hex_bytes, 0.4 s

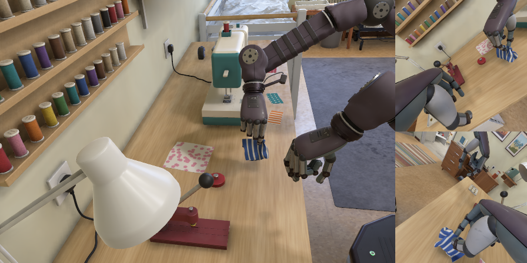R 140 566 790, -1 100 -1, -9 -1 -100, 0, tips 15 26 140, 17 41 141, 7 38 65, -9 37 57, -23 35 52. L 214 508 552, 0 100 0, 98 0 -19, 20, tips 15 -16 140, 15 -67 140, 6 -35 80, -9 -32 70, -22 -32 62. Camera 674, -5 55 84, 100 8 0

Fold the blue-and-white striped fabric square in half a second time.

7E67A1852AB16B8028FFF8008008008008008008008008008008008008008008007FA7FD804800800800D3E800800800800800800800800800800800800800800800
